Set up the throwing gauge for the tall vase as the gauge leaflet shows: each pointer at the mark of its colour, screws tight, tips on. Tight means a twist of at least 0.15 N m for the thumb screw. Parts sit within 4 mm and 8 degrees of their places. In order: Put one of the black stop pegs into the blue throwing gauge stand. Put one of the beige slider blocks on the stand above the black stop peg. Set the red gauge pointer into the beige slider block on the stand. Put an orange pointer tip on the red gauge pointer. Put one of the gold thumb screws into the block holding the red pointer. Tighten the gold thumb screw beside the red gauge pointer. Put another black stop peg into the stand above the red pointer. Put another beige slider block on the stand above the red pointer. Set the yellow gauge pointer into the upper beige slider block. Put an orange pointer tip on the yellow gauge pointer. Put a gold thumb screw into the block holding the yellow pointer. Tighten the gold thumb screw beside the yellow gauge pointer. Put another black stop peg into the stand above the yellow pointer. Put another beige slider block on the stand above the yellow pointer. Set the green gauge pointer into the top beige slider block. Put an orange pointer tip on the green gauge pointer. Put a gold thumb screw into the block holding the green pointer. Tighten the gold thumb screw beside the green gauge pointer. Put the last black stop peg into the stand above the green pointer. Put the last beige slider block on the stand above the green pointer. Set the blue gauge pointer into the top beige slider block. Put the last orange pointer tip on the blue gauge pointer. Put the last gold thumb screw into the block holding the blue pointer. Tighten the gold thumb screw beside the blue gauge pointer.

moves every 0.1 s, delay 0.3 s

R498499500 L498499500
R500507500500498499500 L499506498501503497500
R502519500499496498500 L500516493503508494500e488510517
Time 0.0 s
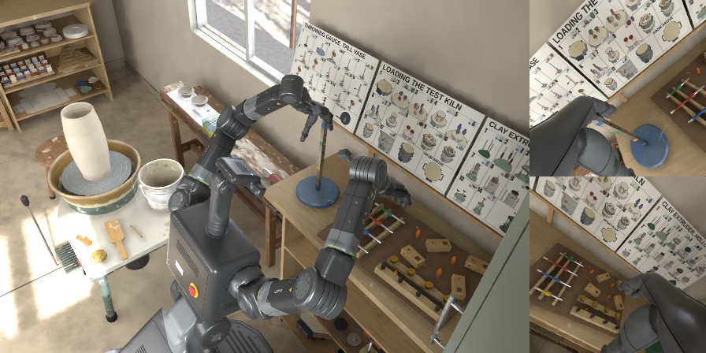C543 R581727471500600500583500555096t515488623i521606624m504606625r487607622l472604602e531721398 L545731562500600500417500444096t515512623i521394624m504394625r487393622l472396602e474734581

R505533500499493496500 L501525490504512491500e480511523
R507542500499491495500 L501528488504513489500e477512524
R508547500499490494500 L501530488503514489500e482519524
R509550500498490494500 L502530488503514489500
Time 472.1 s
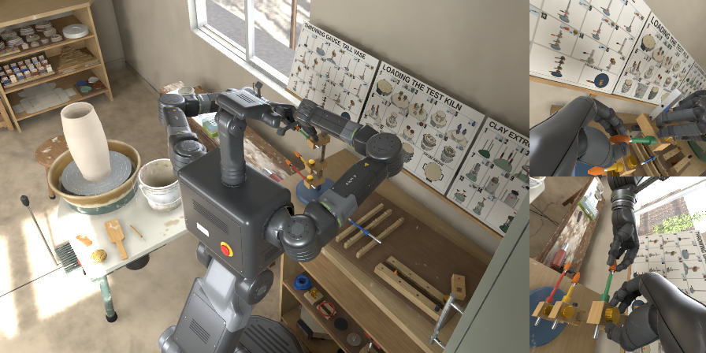C543 R546749581543589515465501594023t515528624i524567626m506565625r490541557l478541552e583698491 L531756605548534419414500449008t515465625i523442625m506441626r490457556l478458551e419731596

R502498498501460501500i499499499e511540499 Lt500491497i499503499
R503499498501459501500
R504500498500457501500r500500503l501499502
R504499499500454500500t500499500m500501500r500499504l501499504
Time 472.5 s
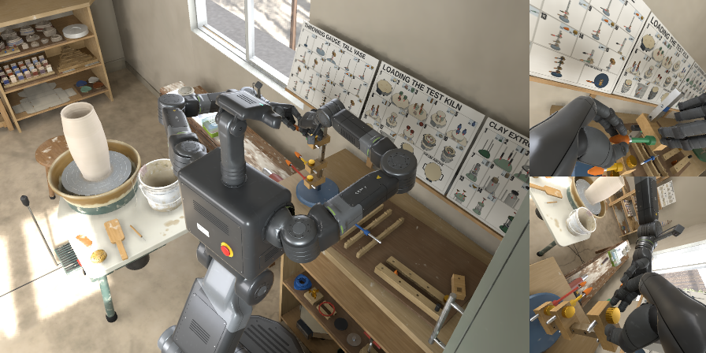C543 R546748580530589534423501564028t515526624i524570626m506568625r490541557l478541552e591706483 L531756605548534419414500449008t515465625i523442625m506441626r490457556l478458551e419731596

R502499500500451500500l501499503
R501499499500457500500t500503500i501497500m501496500r500499506l501499505
R500498499500472500500r500500505
R500498498500487500500i500497500m500496500l500500503
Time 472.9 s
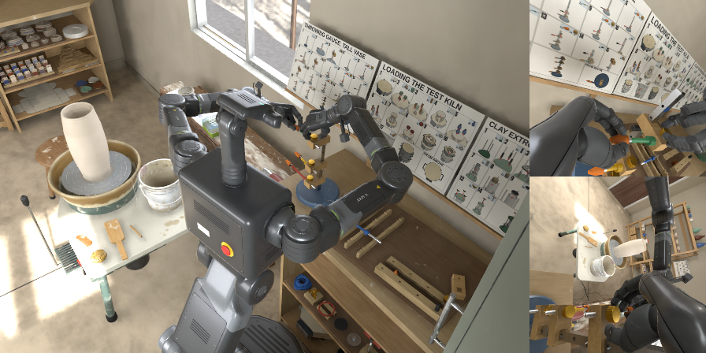C543 R547748581501589545400500501028t515526624i523569625m506568625r490540560l478540555e591721488 L531756605548534419414500449008t515465624i523442625m506441625r490457556l478458551e419731596

Rt500503500i500496500m500495500
hold
R500499498500504499500t500498500i500496500m500501500
R500500498500513499500t500503499i499500500m500499499
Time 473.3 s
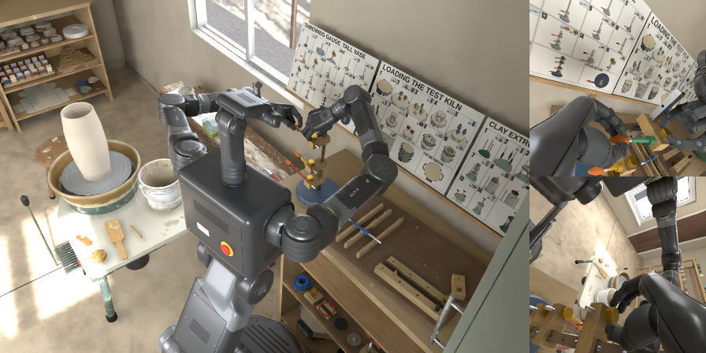C543 R546748581484589543406500466022t515528624i524566625m506564625r490540566l479539559e583722498 L531756605548534419414500449008t515465624i523442625m506441625r490457556l478458551e419731596

R500500498500527500500t501508498i499498499m500496498r500500498l500500498e520500478
R499499498500538500500t501510498i499496499m500494498r500500497l501500497
R498499498500542500500t501509498r500500497
R497499498501543500500i499494498m499493498r500500497l501501497e514479479
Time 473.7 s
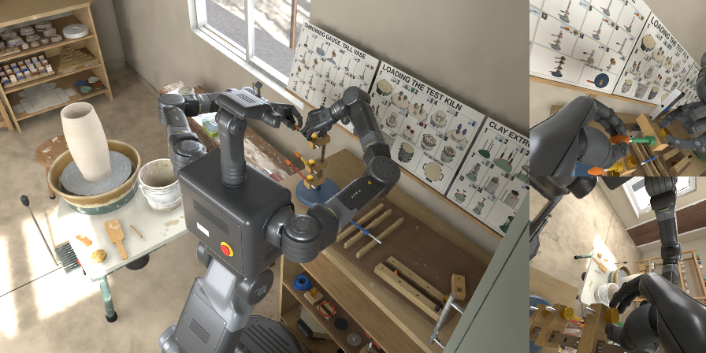C543 R546748581490589544402500478021t515529624i524564625m507564625r490540566l479539559e584723496 L531756605548534419414500449008t515465624i523442625m506441625r490457556l478458551e419731596

R497499499501542500500r500500497
R498499499501541500500r500500497l500500498
R498499500501541500500m500494498r500500497l500500498
R498499500501542500500
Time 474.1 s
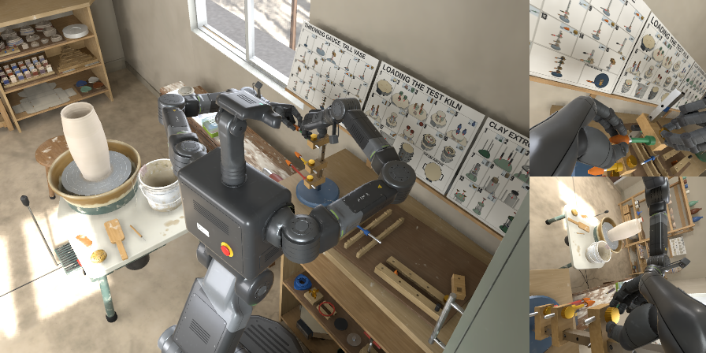C543 R546749581517589542407501536018t515530624i524564625m506563625r490540562l479540556e592718486 L531756605548534419414500449008t515465624i523442625m506441625r490457556l478458551e419731596

R499499500501542500500r500501497l500501498e479468515
R499499501501542500500
R500499501500543500500
R500499501500540500500t500507498i499496499m500495498r500501499l500501499
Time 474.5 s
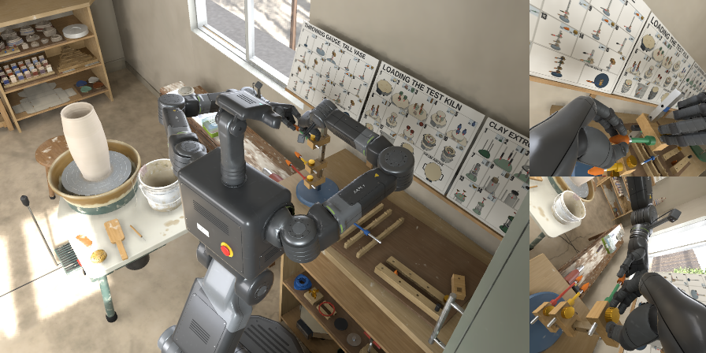C543 R546749581537589526441500581018t515530624i523564625m506563625r490540559l479540553e590705485 L531756605548534419414500449008t515465624i523442625m506441625r490457556l478458551e419731596

R501499500500527499500t500505498i500497499m500496498
R501499499501514499500t500505499r499502499
hold
R501498497500501500500t500507499
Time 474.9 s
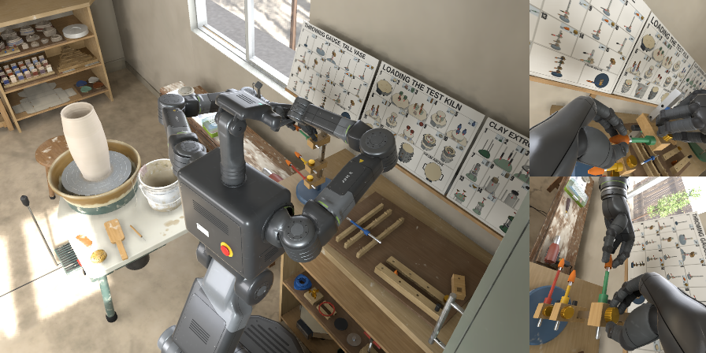C543 R545749581545589503493500600019t515530624i523564625m506563625r490542557l478541551e579697494 L531756605548534419414500449008t515465624i523442625m506441625r490457556l478458551e419731596

Rt500508498i499496500
R500499498t500508498i499495499m500494498
Ri499495499m500494498
R501499498500498500500t500503499i500498499m500498499
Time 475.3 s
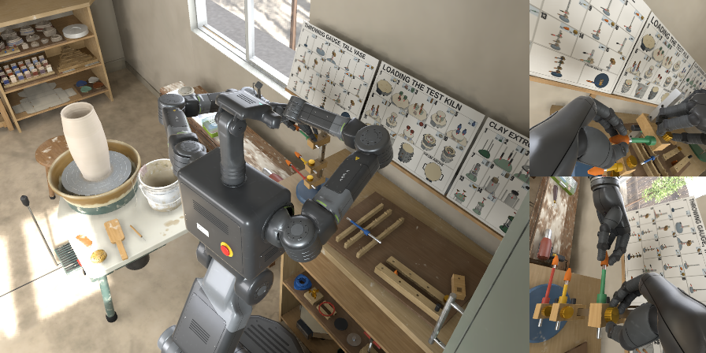C543 R546748581545589500501500600019t515530624i524565625m507564625r490543556l478542551e576696497 L531756605548534419414500449008t515465624i523442625m506441625r490457556l478458551e419731596

R501499498500494500500t500499500i500501500m500501500
R501499497500480500500t500499500i500502500e515504488
R501499495500463500500t500498500i500502500m500502500
R501499494500455500500t500498500i500502500m500503500
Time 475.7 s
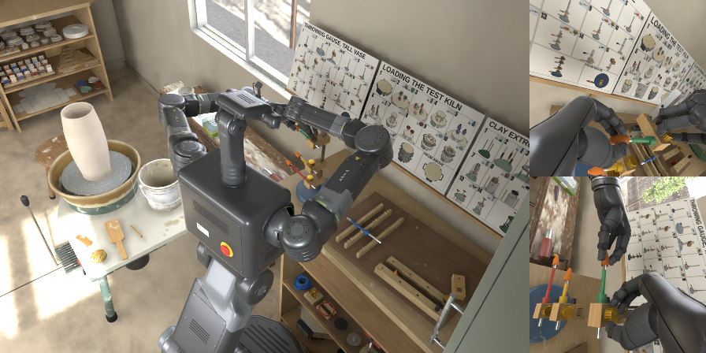C543 R546748581545589500499500600020t515530624i524565625m507564625r490543556l478542551e576696497 L531756605548534419414500449008t515465624i523442625m506441625r490457556l478458551e419731596

R502500495500455501500t500498500i500502500e526515475
R501499496500457501500e520516480
R501498497501459501500 Lt501489497
R501498498501460501500e512539497 Lt500491498i500503499
